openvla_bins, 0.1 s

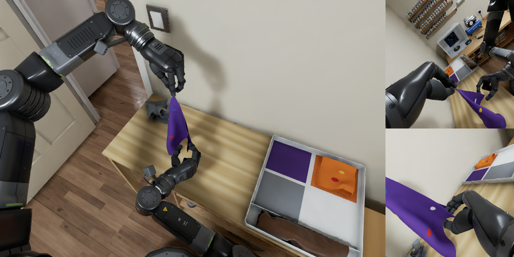R -25 68 740, -1 -63 77, 100 -4 -3, 20, tips 15 29 124, 24 64 126, 6 65 125, -10 40 66, -21 39 60. L -51 -108 592, 26 67 69, -79 -26 56, 0, tips 12 -40 125, 24 -48 125, 6 -48 125, -10 -43 56, -22 -42 51. Base. Camera 1613, -5 -58 -81

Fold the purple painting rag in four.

128 128 128 128 128 128 56 128 128 128 128 128 128 128 128 128 128 128 128 128 128 128 128 128 128 128 128 128 0 128 128 128 128 128 128 128 128 128 128 128 128 128 128 128 128 128 128
